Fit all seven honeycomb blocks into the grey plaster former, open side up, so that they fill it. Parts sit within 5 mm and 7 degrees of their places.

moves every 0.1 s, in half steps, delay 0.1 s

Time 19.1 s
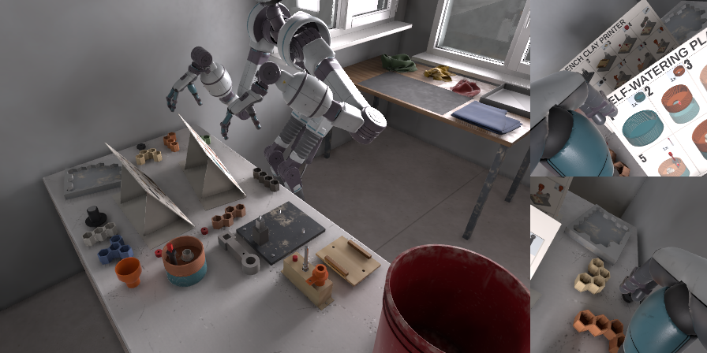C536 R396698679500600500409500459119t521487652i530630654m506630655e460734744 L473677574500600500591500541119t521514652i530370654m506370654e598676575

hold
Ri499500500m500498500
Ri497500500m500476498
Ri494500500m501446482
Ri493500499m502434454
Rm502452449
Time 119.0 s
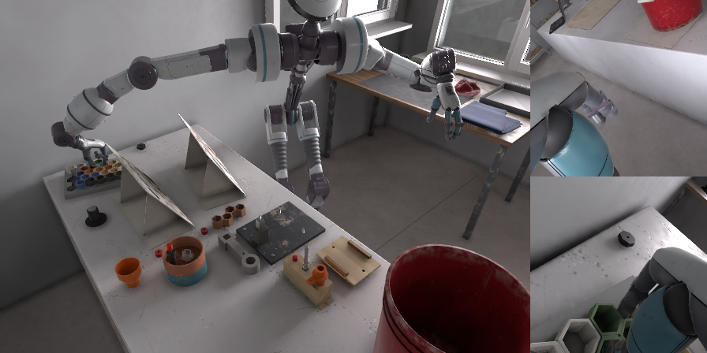C536 R295744618501600499562500578013t522535653i523581655m509556579e373633616 L670678573500600500480500598119t521514652i530370654m506370654e696676695

hold
hold
R500504502t502513497i502486497
Rt500499500i500499500
Ri500501500
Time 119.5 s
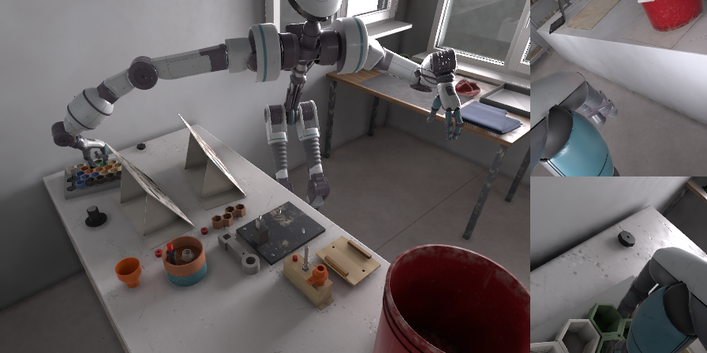C536 R295744619501600499562500578015t522533653i523581655m509556579e373632616 L670678573500600500480500598119t521514652i530370654m506370654e697676695

R498504500500500500500
Rt500501500i500501500
Rt501500500i500501500
Rt501496500i500505500m500500501
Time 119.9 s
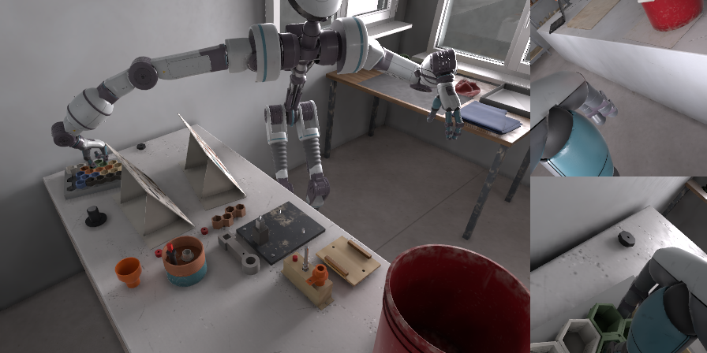C536 R295744618501600500562500578017t521532653i523583655m509556579e373633616 L670678573500600500480500598119t521514652i530370654m506370654e697676695

Rt500493500i499508500m500499506
Rt500493500i499509500m500498509
Rt500497500i499508500m500498509
Rm500500507
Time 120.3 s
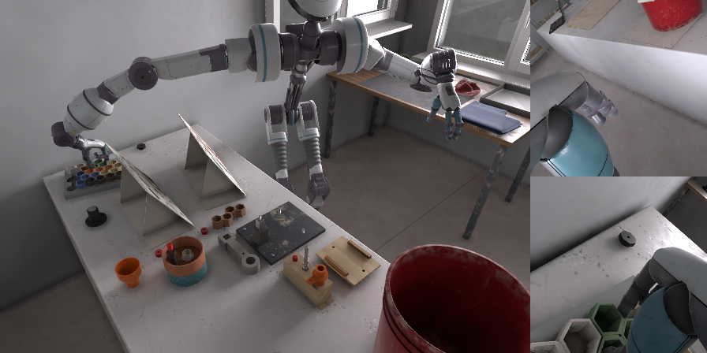C536 R295744618501600500562500578026t521526653i522591654m509554587e373633616 L670677573500600500480500598119t521514652i530370654m506370654e697676695

Rm500501505
R500490500
R500468500
R504442494i500498500
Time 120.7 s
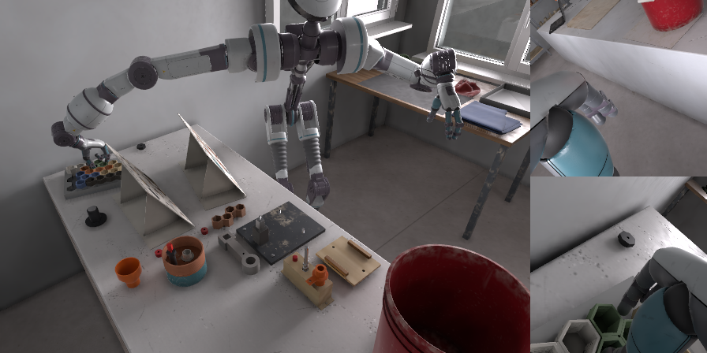C536 R295740619501600499562500578028t522526653i522594654m509555592e373630616 L670677573500600500480500598119t521514652i530370654m506370654e697676695

R519426481i500497500m500500501
R534418468500502498500i500497500
R546416456i500498500
R553418448498504496500
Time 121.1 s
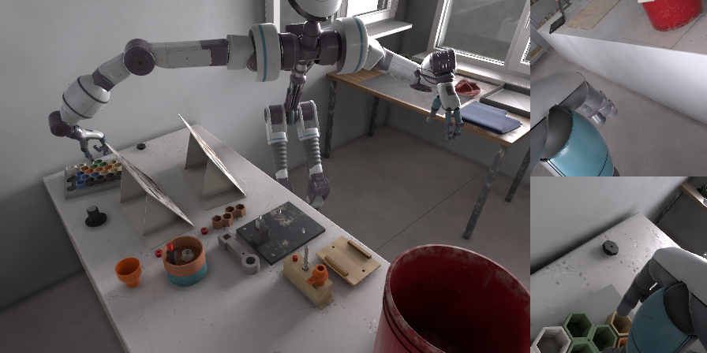C536 R302724611501600499563500578026t522526653i522591654m509554593e376608608 L670677573500600500480500598119t521514652i530370654m506370654e697676695

R557416447
R559414447498504496500
R559414449
R558416451500504496500
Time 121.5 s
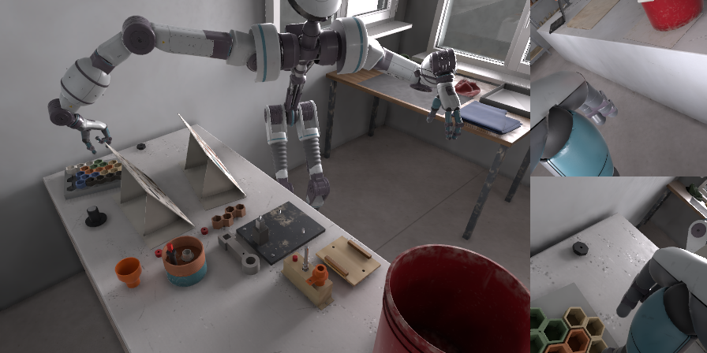C536 R313708602502600498565501576026t522526653i522590654m509554593e383587602 L670677573500600500480500598119t521514652i530370654m506370654e697676695

R556418451498504496500
R556420453498504496500
R554418459
R554414461498502496500
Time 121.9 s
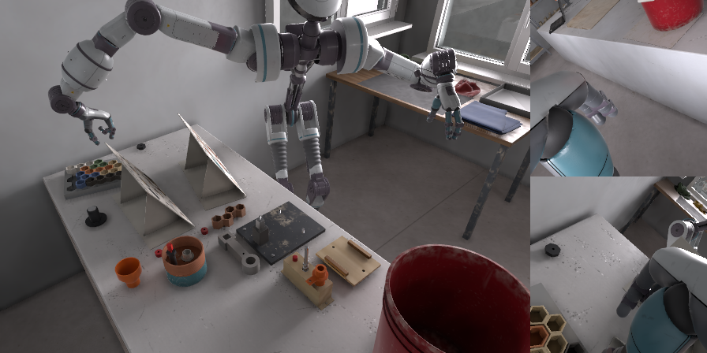C536 R325692593502600497567501575026t522526653i522590654m509554593e392569599 L670677573500600500480500598119t521514652i530370654m506370654e697676695

R556412459498504496500
R562432453498504494500
R573466441498504494500
R583492436498504496500
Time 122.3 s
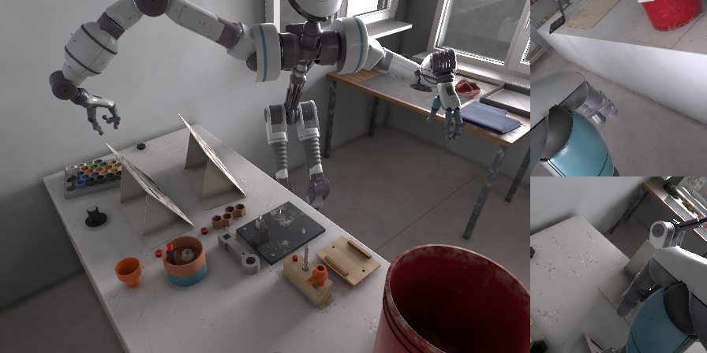C536 R338678583504600495569501573026t522526653i522590654m509554593e401556597 L670677573500600500480500598119t521514652i530370654m506370654e697676695

R591498434498504496500e537466478
R595498439498504496500e537466478
R597498441498504496500e535470482
R595500441496506496500e533474486
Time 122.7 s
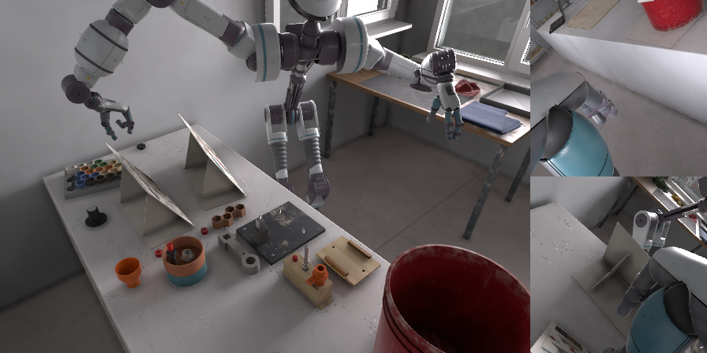C536 R358678571505600494571500571026t522526653i522590654m509554593e409549593 L670677572500600500480500598119t521514652i530370654m506370654e697676695

R593506442496506496500e526480491
R593506446496504496500e503484520
R595504449498504496500e479488553
R597500451496506496500e467496564
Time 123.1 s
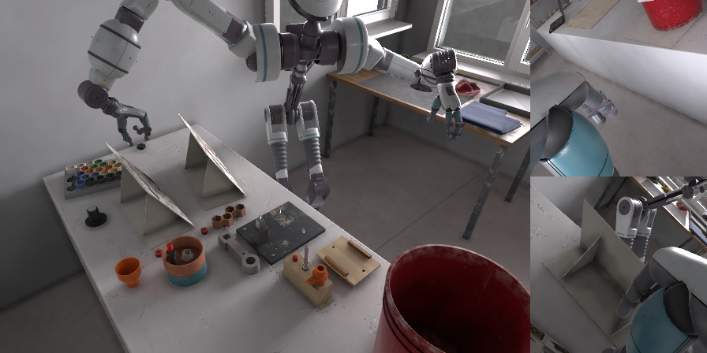C536 R378679559507599493573500568026t522526653i522590654m509554593e411545596 L670678572500600500480500598119t521514652i530370654m506370654e697676695

R596500455496506496500e478498545
R596500455496504496500e480504535
R597500451496504496500e489504517
R599502451496504496500e487508513
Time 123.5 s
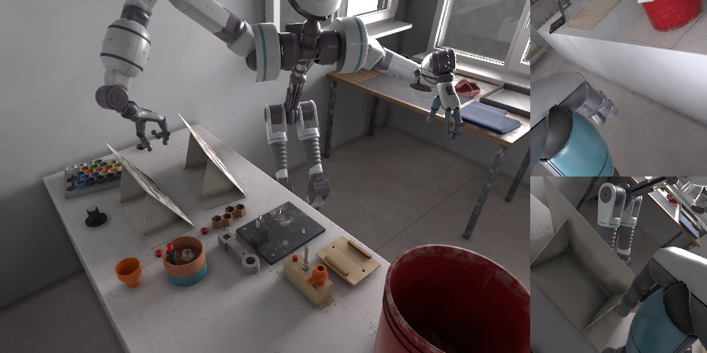C536 R398679550508599490575500566026t522526653i522590654m509554593e408545603 L670678573500600500480500598119t521514652i530370654m506370654e696676695

R598502453496506496500e484512509
R600498455496506496500e492506502
R600494459496504496500e502500492
R600496461496504496500e490514500
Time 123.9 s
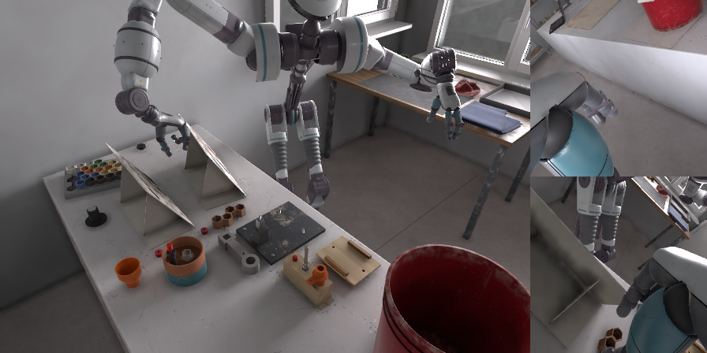C536 R419679540509599488577500563026t522526653i522590654m509554593e407545602 L670677573500600500480500598119t521514652i530370654m506370654e696676695

R602506461496504496500e484522493
R592530466496504496500
R575562476
R561588483498504498500
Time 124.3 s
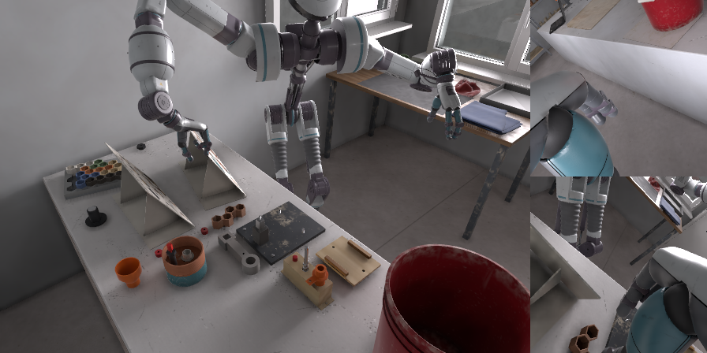C536 R438684534510599487579500561026t522526653i522590654m509554593e406550597 L670677573500600500480500598119t521514652i530370654m506370654e696676695

R549596484498504498500
R543598488
R541600488496502498500
R541602488
